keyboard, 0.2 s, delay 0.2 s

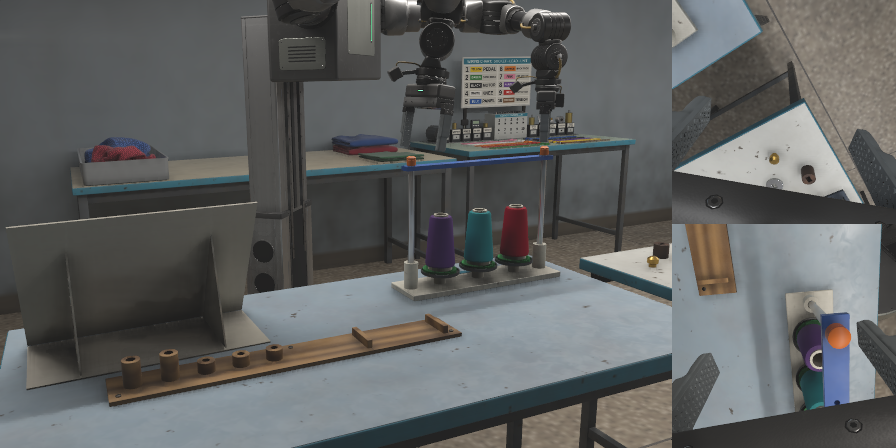R 180 135 1352, -15 99 -8, -51 0 86, 110. L 570 162 1764, 0 100 0, 35 0 94, 110. Camera 485, 0 22 98, 100 2 0

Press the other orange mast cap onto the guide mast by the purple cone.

R> d11 s22
